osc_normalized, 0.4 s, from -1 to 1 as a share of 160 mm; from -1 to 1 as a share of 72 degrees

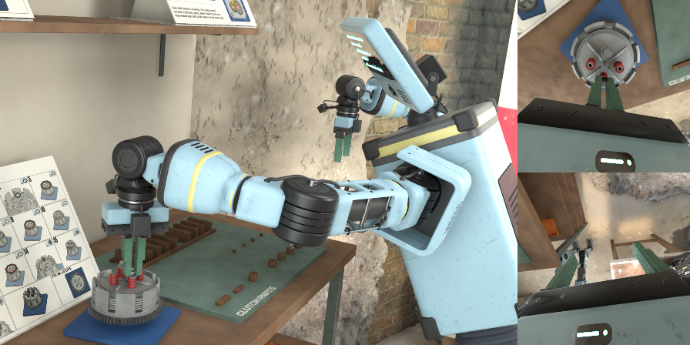R 417 -359 191, 0 0 -100, 11 -99 0, 100. L 461 623 124, 1 0 -100, -61 -79 -1, 9. Base. Camera -226 1566 602, 42 -88 -24, -89 -45 9

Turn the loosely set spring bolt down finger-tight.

[0.000, 0.000, 0.000, 0.000, 0.000, 0.000, -0.82, 0.000, 0.004, 0.002, 0.000, 0.005, -0.643, 1.00, 0.000, 0.000, 0.000]
